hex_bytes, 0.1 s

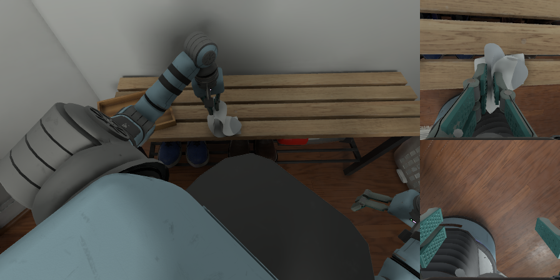R 445 589 90, 0 100 0, 72 0 -69, 120. L 7 532 435, 13 99 10, 99 -14 5, 8. Camera 1079, -1 86 50, 100 1 0

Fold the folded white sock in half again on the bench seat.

8008008008008008000007E58808377EA82185EF37
